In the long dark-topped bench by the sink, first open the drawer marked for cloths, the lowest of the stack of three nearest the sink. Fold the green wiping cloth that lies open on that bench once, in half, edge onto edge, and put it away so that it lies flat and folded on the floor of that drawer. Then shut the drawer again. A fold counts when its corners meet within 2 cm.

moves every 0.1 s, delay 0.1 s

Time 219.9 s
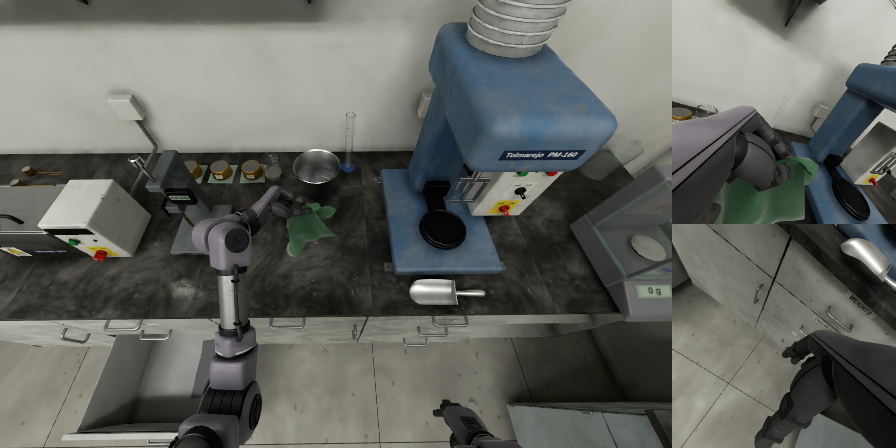C557 R568704226500590457501543590096t515488623i526605624m505606625r484606622l460602603e559635150 L482631349588545512511505401000t512465624i521451625m505450626r488457556l472460551e455646247 E500557

B464535502
B470529502
B480519501
B491509500
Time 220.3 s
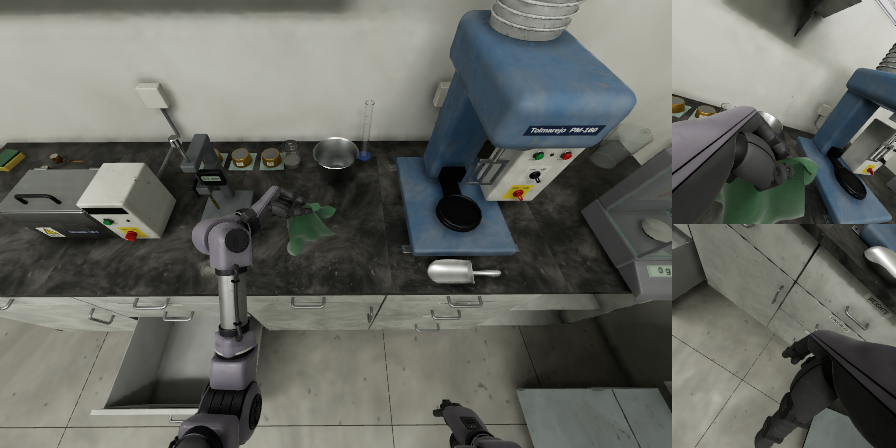C557 R568704226500590457501543590096t515488623i526605624m505606625r484606622l460602603e558635149 L482631348588545512511505401000t512465624i521451625m505450626r488457556l472460551e454646246 E500557

hold
hold
hold
hold
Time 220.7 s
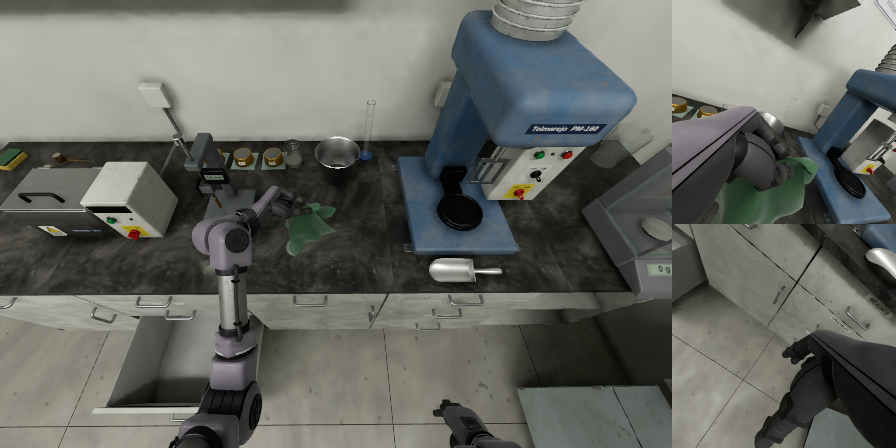C557 R568704226500590457501543590096t515488623i526605624m505606625r484606622l460602603e556635147 L482631349589545512511505401000t512465624i521451625m505450626r488457556l472460551e452646244 E500557

hold
hold
hold
hold
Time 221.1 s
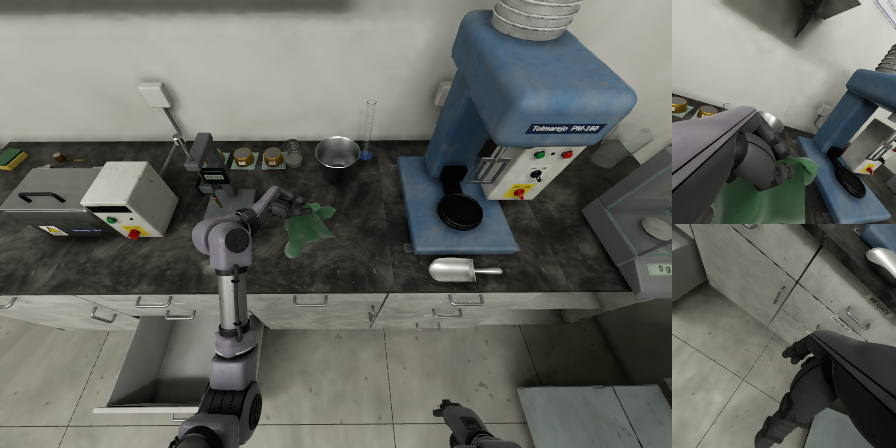C557 R568704226500590457501543590096t515488623i526605624m505606625r484606622l460602603e556635147 L482631349588545512511505401000t512465624i521451625m505450626r488457556l472460551e453646244 E500557

hold
hold
Rr500499500
Rr502480500l502492504
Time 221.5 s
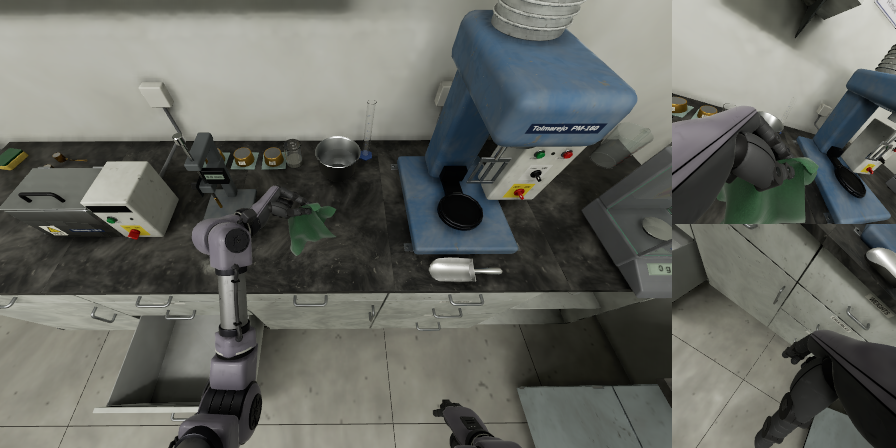C557 R568704226500590457501543590096t515488623i526605624m505606625r484606622l460602603e556635147 L482631349588545512511505401000t512465624i521451625m505450626r488457556l472460551e453646244 E500557

Rr504448487l508464505
Rr505439457l512440485
Rr502461448l510449457
Rl504476456
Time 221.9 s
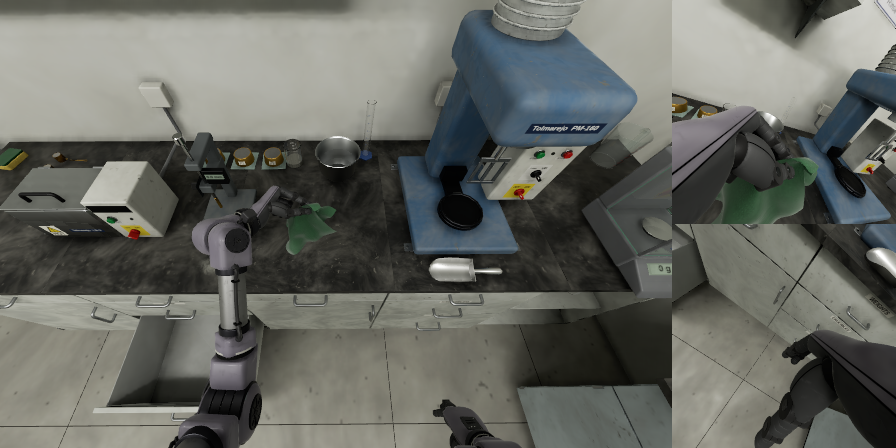C557 R568704226500590457501543590096t515488623i526605624m505606625r489543592l471548598e556635147 L482631349588545512511505401000t512465624i521451625m505450626r488457556l472460551e453646244 E500557

Rr500499485l500496475
Rr500500495l500501491
Rl500501496
hold
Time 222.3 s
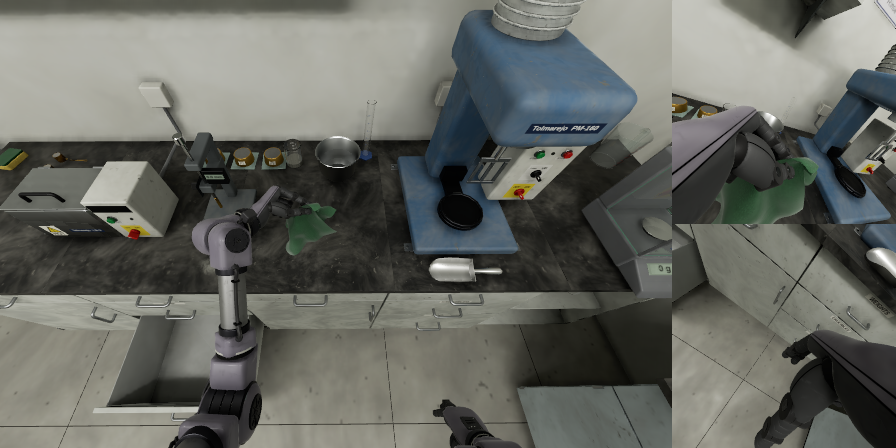C557 R568704226500590457501543590096t515488623i526605624m505606625r489540567l473537562e556635147 L482631349588545512511505401000t512465624i521451625m505450626r488457556l472460551e453646244 E500557

hold
hold
hold
hold
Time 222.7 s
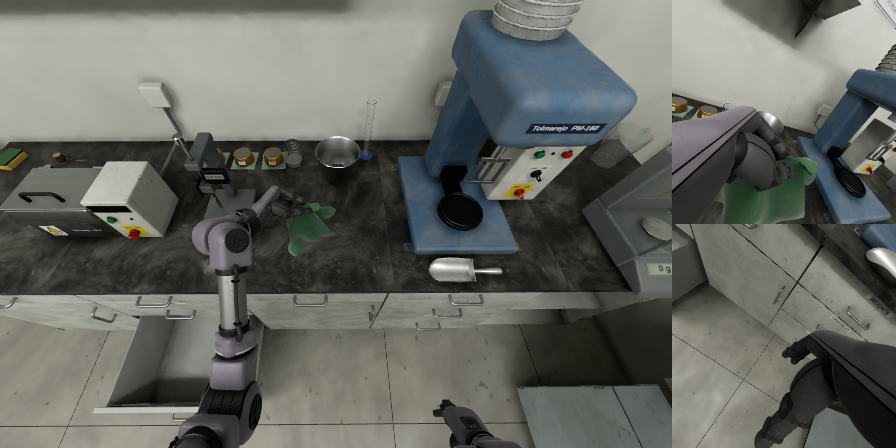C557 R568704226500590457501543590096t515488623i526605624m505606625r489540566l473538560e556635147 L482631349588545512511505401000t512465624i521451625m505450626r488457556l472460551e453646244 E500557

hold
hold
hold
hold
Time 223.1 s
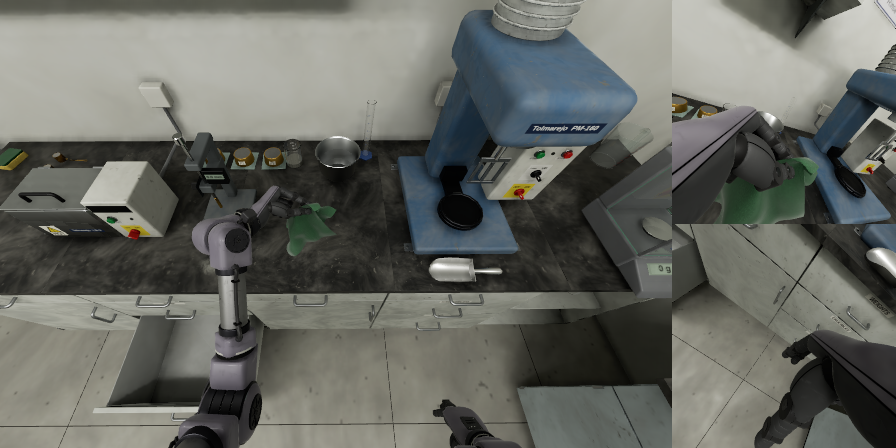C557 R568704226500590457501543590096t515488623i526605624m505606625r489540566l473538560e556635147 L482631349588545512511505401000t512465624i521451625m505450626r488457556l472460551e453646244 E500557

hold
hold
hold
hold
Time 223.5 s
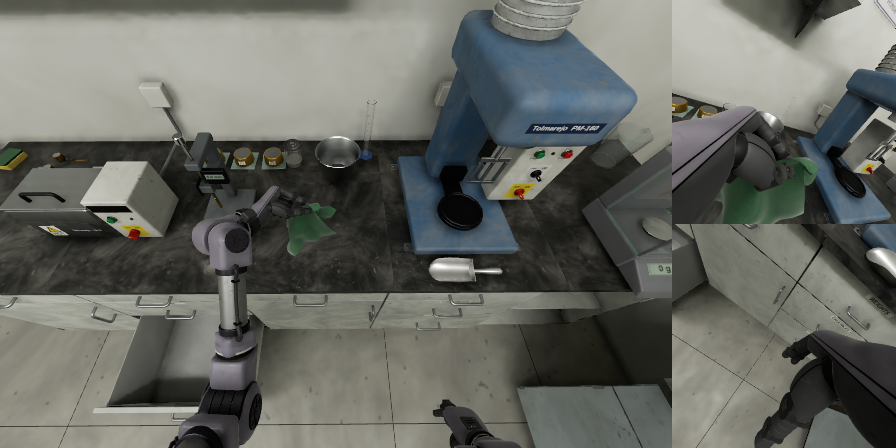C557 R568704226500590457501543590096t515488623i526605624m505606625r489540566l473538560e556635147 L482631349588545512511505401000t512465624i521451625m505450626r488457556l472460551e453646244 E500557

hold
R497490513503500501500t500501500i500499500m500499500
R495480527506500503500t500504501i500496501m500495500
R493473538509501504500t500508501i499493501m500492500
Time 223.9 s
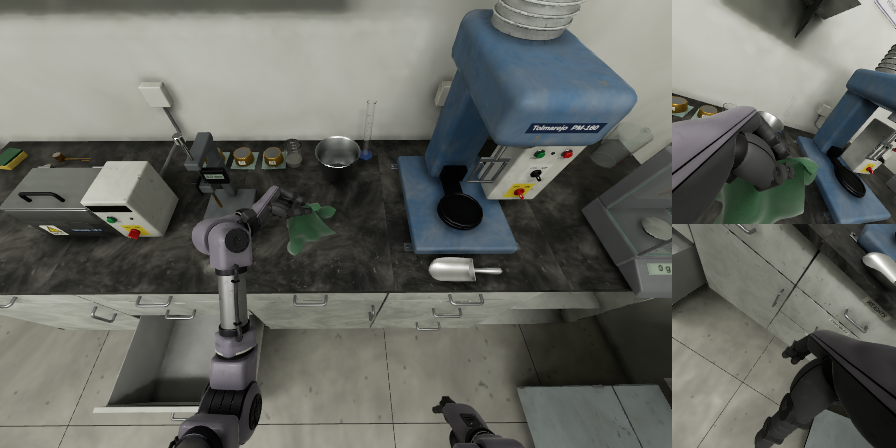C557 R568703228499591458500542591096t515488623i526605625m505606625r489540566l473538560e556635148 L482631349588545512511505401000t512465624i521451625m505450626r488457556l472460551e453646245 E500557

R492470541510501504500t500510501i499491501m500490500
R491469543510501505500t500510500i499490500m500490500
R491470543510500505500t500510500i499490500m500489500
R492469544510500505500t500510500i499490500m500489500
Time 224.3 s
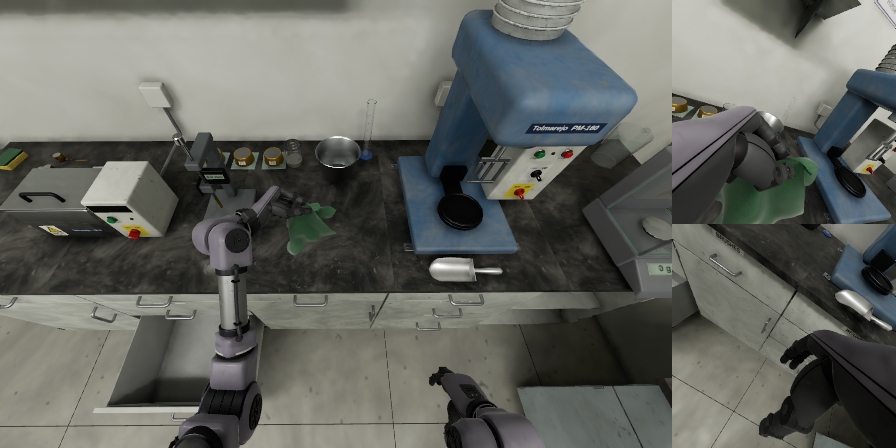C557 R564689248493596473499527596076t515501624i525592626m505593625r489540566l473538560e555642157 L482631349588545512511505401000t512465624i521451625m505450626r488457556l472460551e453646244 E500557

R490470544509501506500t500511500i499490500m500489500
R489472544508501508500t500511500i499490500m500490500
R488473546507501509500t500511500i499490500
R488474547505500511500t500510499i500496499m500495499r500500499l500500499
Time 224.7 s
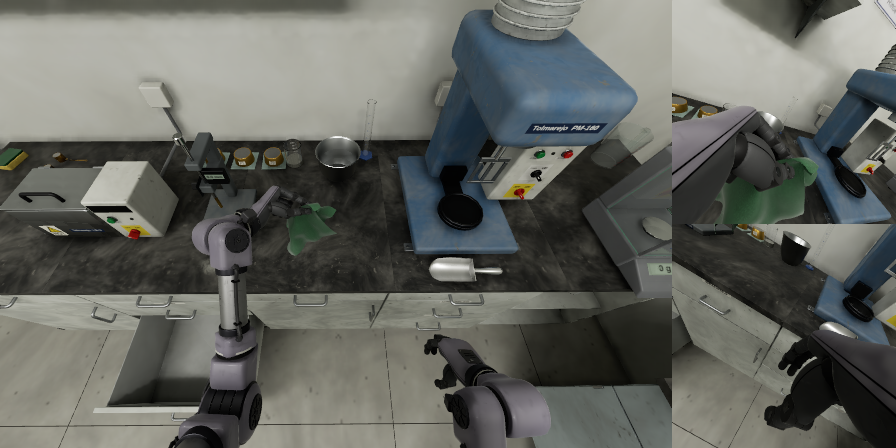C557 R559677267483597485498514599050t515514624i523579626m505579625r489540566l473538560e556650172 L482631349588545512511505401000t512465624i521451625m505450626r488457556l472460551e453646244 E500557

R487476547503500513500t500498500i500499500m500499500r500500499l500500499
R486478548502500514500t500498500i500499500m500497500r500500501l500499500
R485480549501501516500t500503500i500498500m500498500r500500501l500500501
R484482548501501516500t501521496i499490498m500491498r500500498l500500499
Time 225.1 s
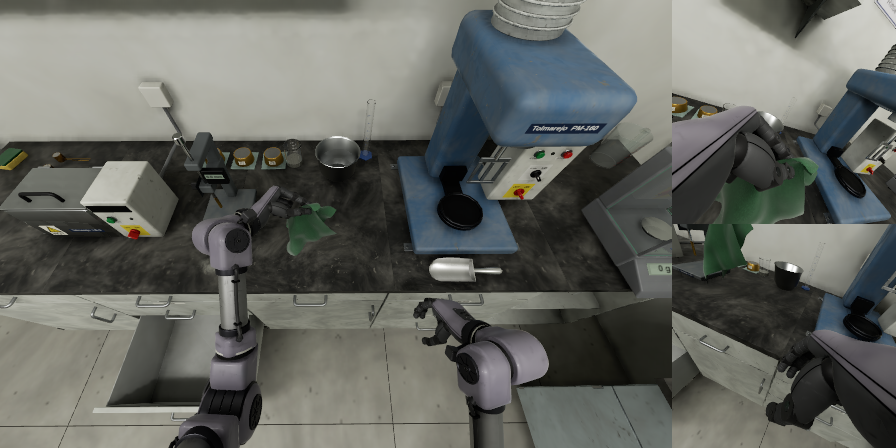C557 R553667287465593489496510599043t515517624i523575626m505576625r489540566l473537559e563655193 L482631349588545512511505401000t512465624i521451625m505450626r488457556l472460551e453646244 E500557

R484481548501500517500t499500500i500499500m500499500r500500499l500501500
R483482548500500517500t500495501
R483483548500501517500r500500501l500500501
R482485546500501518500
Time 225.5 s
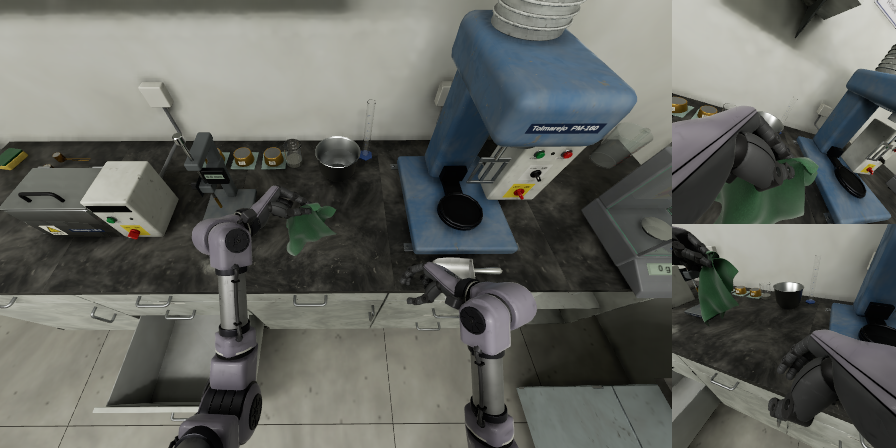C557 R545659307444582489494509599037t515521624i523573625m505573625r489540565l473538559e569655213 L482631349588545512511505401000t512465624i521451625m505450626r488457556l472460551e453646244 E500557

R481488542501500518500t500499500
R480491537501500518500
R479494532501501517500
R479498526500501517500
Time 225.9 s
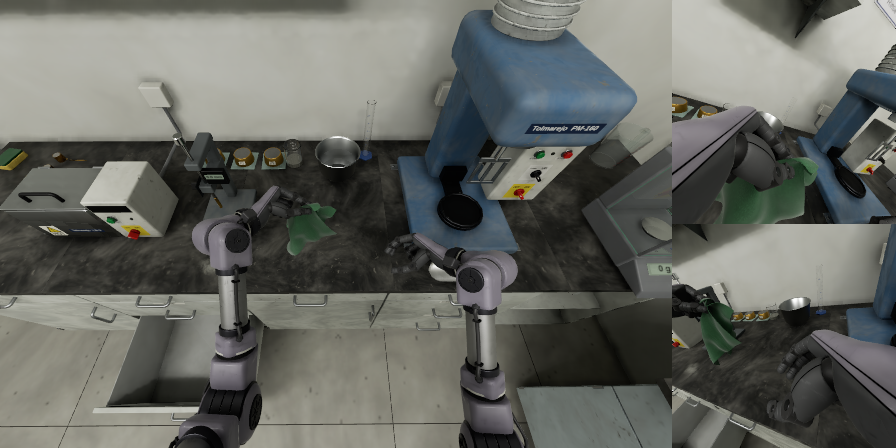C557 R537653324425566489491507599039t515520624i523574625m505574625r489540566l473538560e569652228 L482631349588545512511505401000t512465624i521451625m505450626r488457556l472460551e453646244 E500557

R479501523500501517500
R480503520500501516500
R480504517500501515500
R479504516500501515500
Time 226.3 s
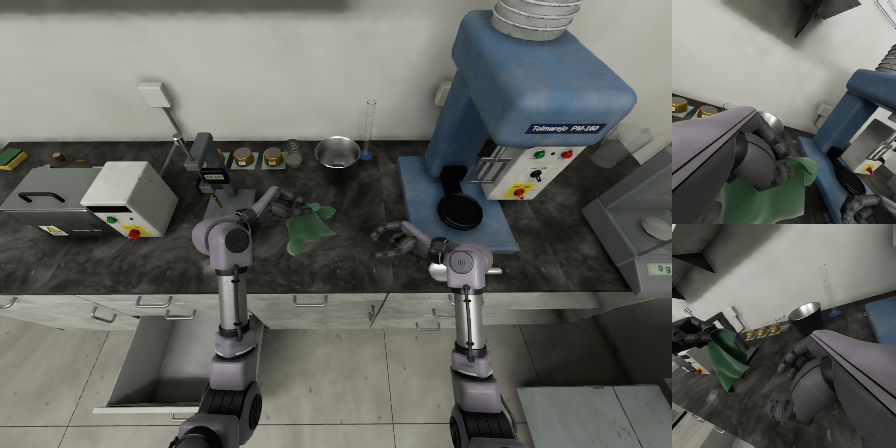C557 R527652334412546489491505599039t515520624i523574625m505574625r489540566l473538560e566650234 L482631349588545512511505401000t512465624i521451625m505450626r488457556l472460551e453646244 E500557

R479504516500501516500
R479504517500500516500
R480504517501500515500
R482503515500501513500
